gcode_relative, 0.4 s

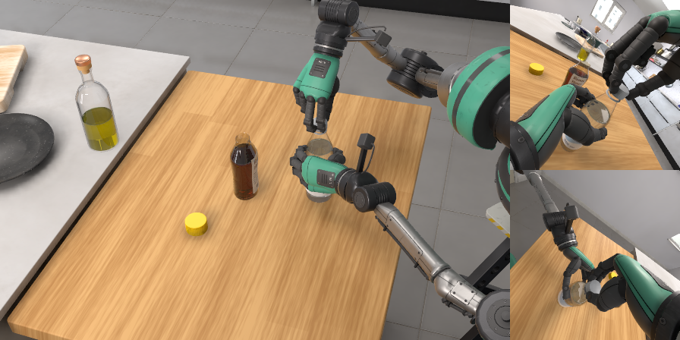R 316 -390 209, -1 0 -100, 81 58 -1, 21, tips 14 27 124, 22 61 125, 5 66 125, -10 43 56, -22 42 51. L 314 -398 123, -50 -80 -34, -85 53 0, 51, tips 16 -15 124, 21 -80 125, 4 -82 125, -13 -82 122, -28 -77 109. Camera 879 514 1028, -31 -68 -66, -89 45 -5

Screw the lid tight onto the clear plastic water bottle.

T1 G91 G1 X1.7 Y-1.0 Z-0.5 A-0.6 B-0.1 C-38.2 S6.4
T2 G91 G1 X0.0 Y0.0 Z0.0 A0.0 B0.0 C0.0 S36.4
T2 M100 (little) -0.1 1.1 0.0
